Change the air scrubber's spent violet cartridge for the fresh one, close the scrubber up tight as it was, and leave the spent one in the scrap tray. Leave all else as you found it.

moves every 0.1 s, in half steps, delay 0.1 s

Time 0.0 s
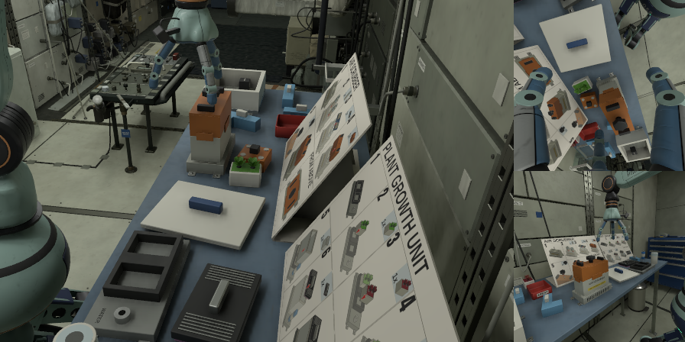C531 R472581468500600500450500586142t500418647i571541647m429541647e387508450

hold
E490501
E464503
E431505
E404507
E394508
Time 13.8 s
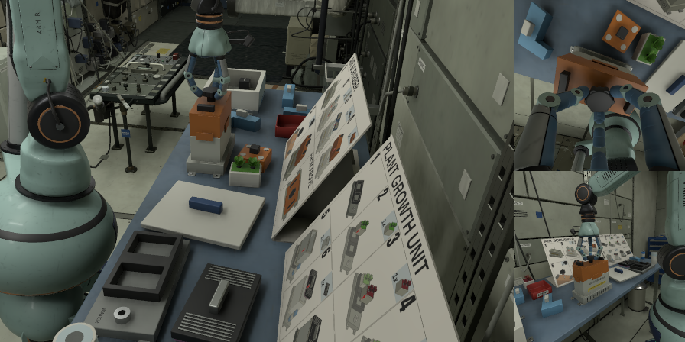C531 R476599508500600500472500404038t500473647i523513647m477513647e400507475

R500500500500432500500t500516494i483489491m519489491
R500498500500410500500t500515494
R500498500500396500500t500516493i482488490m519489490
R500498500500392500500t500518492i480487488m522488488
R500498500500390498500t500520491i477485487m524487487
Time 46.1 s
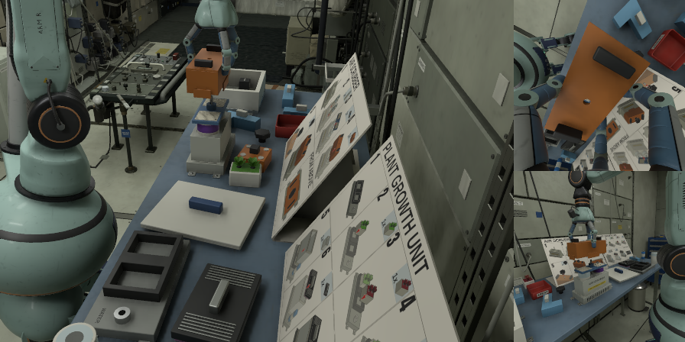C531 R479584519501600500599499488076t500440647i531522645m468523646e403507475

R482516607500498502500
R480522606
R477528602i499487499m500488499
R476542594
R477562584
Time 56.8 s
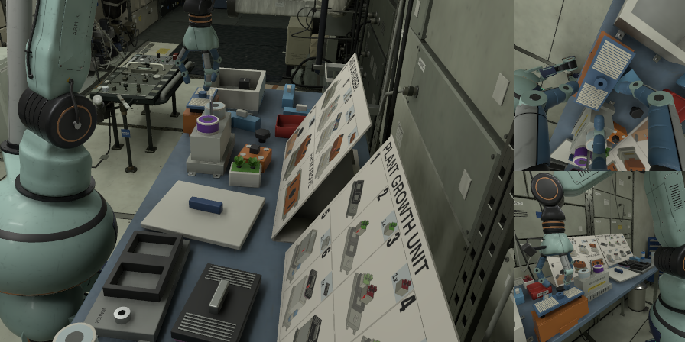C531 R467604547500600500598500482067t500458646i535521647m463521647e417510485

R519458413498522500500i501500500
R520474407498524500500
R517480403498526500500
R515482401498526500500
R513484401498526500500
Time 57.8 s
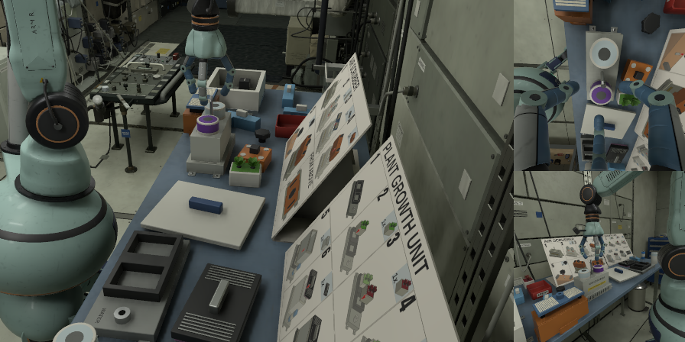C531 R475605499500600501581500442068t500458646i536521647m463521647e397507476

R503572477
R501556492
R500536498498500498500
R500520500
R500510500
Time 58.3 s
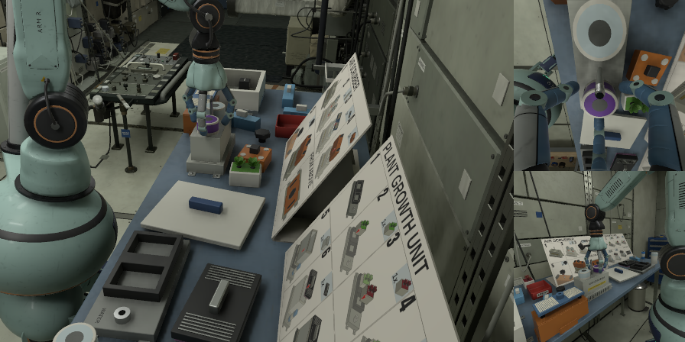C531 R475616497500600500581500441068t500458646i536521647m463521647e403507478

hold
hold
Rt500503500i497498500m503499500
Rt500512500i489494500m511494500
hold
Rt500511500i491495500m510494500
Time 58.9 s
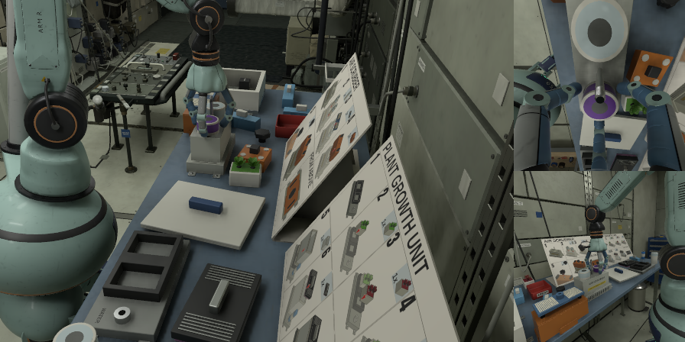C531 R475616497500600500581500441049t500468647i528516647m471516647e403507478

Rt500503499i494496498m506497498
Rt500510496i485491493m514492494
Rt500517493i476486488m523487489
Rt500519493i475487488m523487489
R500498500t500518493i476487488
R500486500
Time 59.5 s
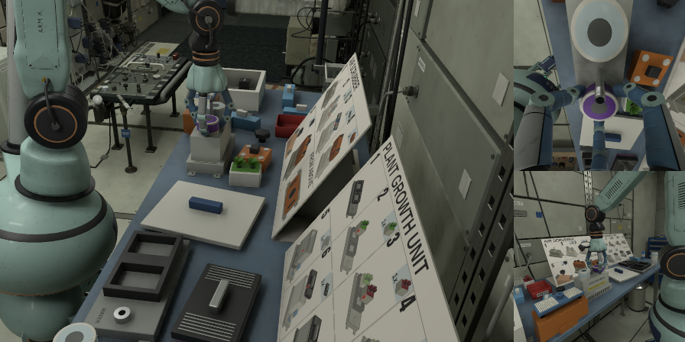C531 R475617497500600500581500441046t500469646i527515646m473515646e403507478

R500470500
R500444500
R500416500
R498400498
R500394500
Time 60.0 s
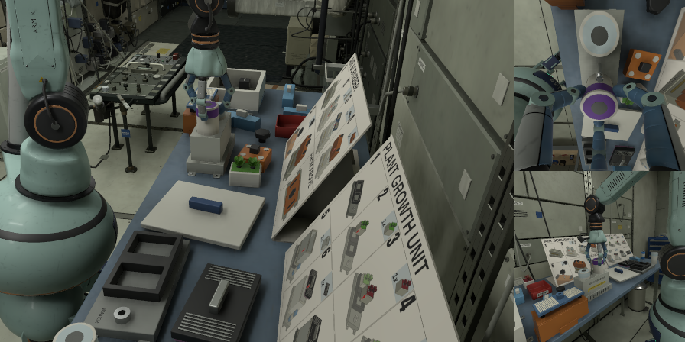C531 R475602497501600500581500441046t500469646i526515646m473515646e395507476

R504390503500502500500
R511394507500504502500
R535424523500512502500
R566462544500520500500
R584496557498524500500
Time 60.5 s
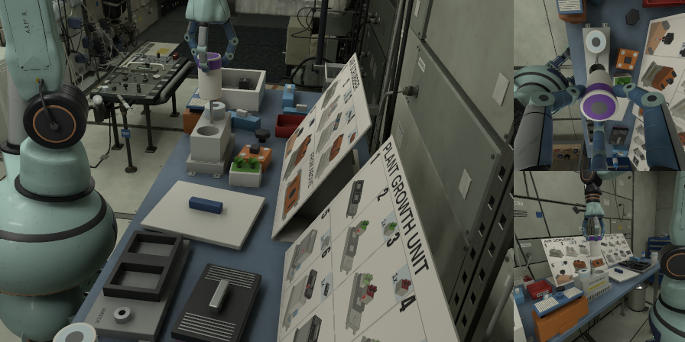C531 R483576502500600500575500434046t500469646i526515646m473515646e399507477

R587518561500528500500
R585528563502528500500
R583530564502528500500
R581530566500528498500
R582530570500528498500
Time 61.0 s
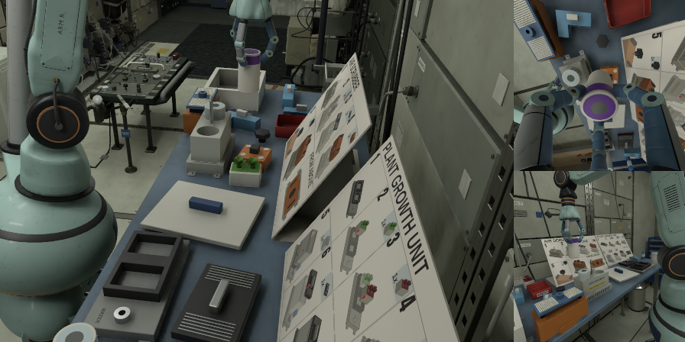C531 R503582518499600499557500418046t500469646i526515646m473515646e425512486

R580530572502526498500i477486489m524489489
R580530572502526498500
R576532572502528498500
R572536573502528498500
R561554566502524498500
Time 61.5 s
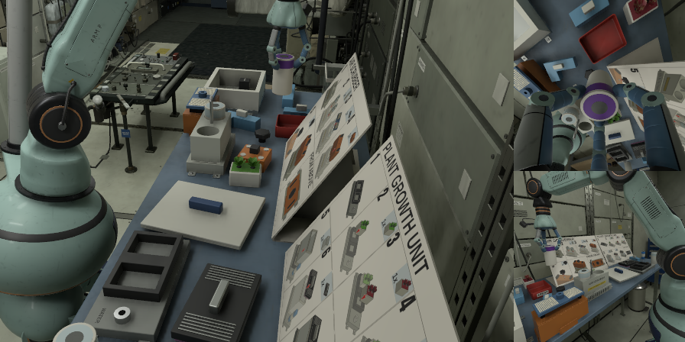C531 R526592540500600499532499405046t500469646i527515646m473515646e449527499

R549574552502518500500
R531592532502510500500
R514602514502504498500
R503592504
R500574500m522488490
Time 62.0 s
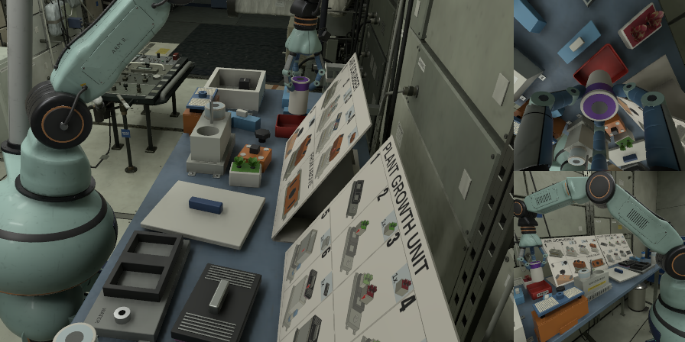C531 R533614547500600500523500403046t500469646i527515646m473516646e458537506

R500552500
R500530500500500500500
R500512500
hold
hold
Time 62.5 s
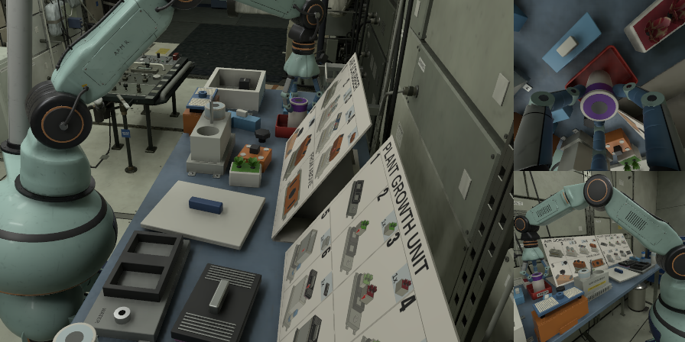C531 R533624547500600500523500403046t500469646i527515646m473515646e459538506

hold
R500502498
R500506498
R500498500
hold
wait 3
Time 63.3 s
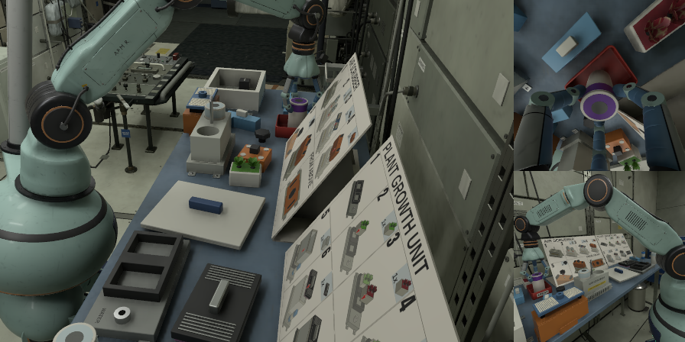C531 R533624547500600500523500403046t500469646i527515646m473515646e459538506

hold
R500500500t500515494i480489491m519489491
Rt500506498i491495497m508495497
Rt500499500i501500500m499500500
Rt500497500i502501500m498502500
Rt500496500i504502500m497502500
Rt500490500i509505500m492505500
Rt500492500i508505500
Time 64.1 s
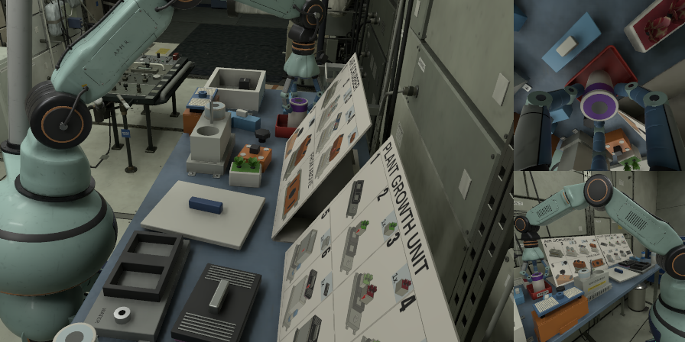C531 R533624547500600500523500403061t500461646i533519647m467519646e459538506

Ri505503500m495503500
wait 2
R500498500
R500486500
R500470500
R495446495
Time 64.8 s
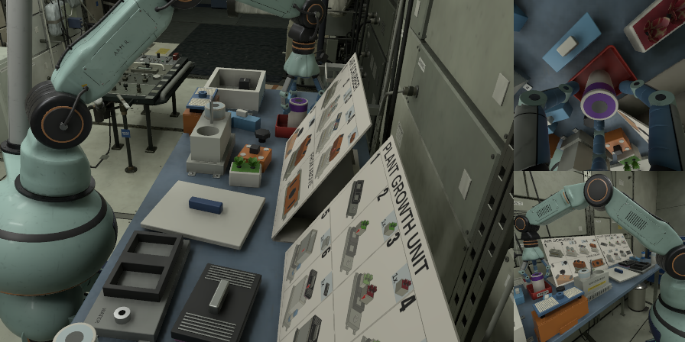C531 R533620547500600500523500403067t500458646i536521646m464521646e459537506

R490424487
R475428463500496500500
R459446435500492500500
R452470414500490500500
R453490405498490500500
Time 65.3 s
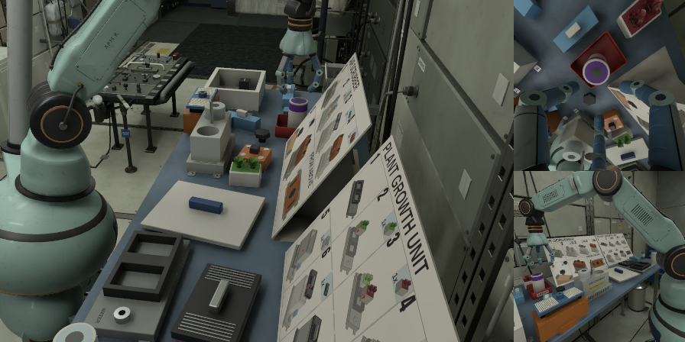C531 R527605537501600501527500404067t500458646i536521646m464521646e447525497

R454500401498490502500
R454502401498490502500
R456502399498490500500
R460500398498490500500
R462500396498490502500
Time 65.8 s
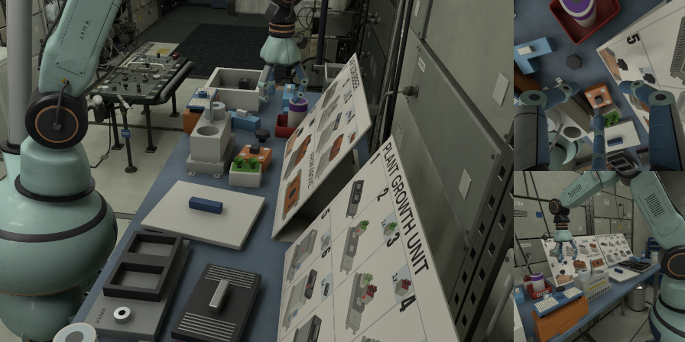C531 R514605506501600500537500407067t500458646i536521646m464521646e432515486

R462502398498490502500
R462502398498490500500
R462500398498490500500
R464500398498490500500
R464502396498490500500
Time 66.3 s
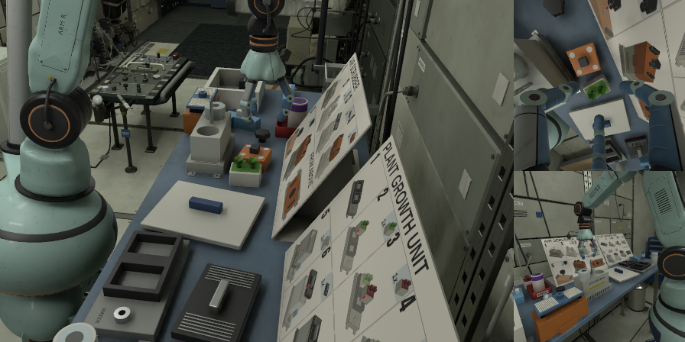C531 R504605481501600500545500411067t500458646i536521646m464521646e421510481

R464502396498490502500
R466500398498490502500
R466500398498490500500
R464500396498490500500
R464502396498490500500
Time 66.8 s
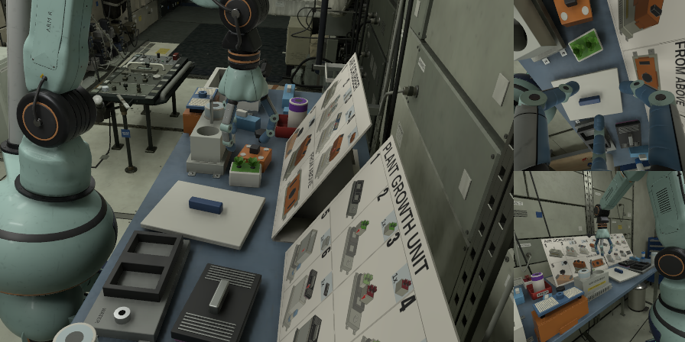C531 R495605453501600501553500415067t500458646i536521646m464521646e418509480

R464502396498490500500
R464500394496490503500
R462500396496490503500
R462500398498490500500
R462502396498490500500
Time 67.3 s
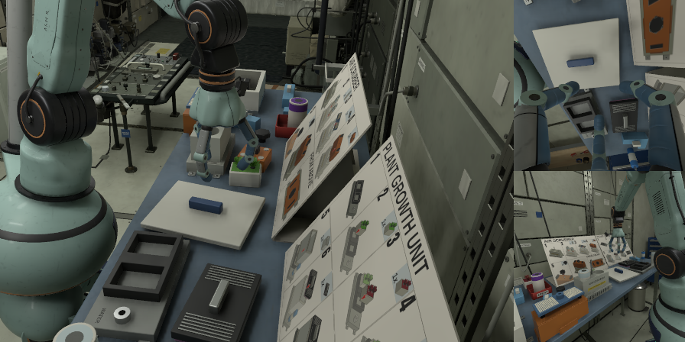C531 R484605424500600501561500421067t500458646i536521646m464521646e422510475

R462502394498490502500
R462500396498490502500
R460500396498490500500
R458502399498490500500
R456502399496490501500
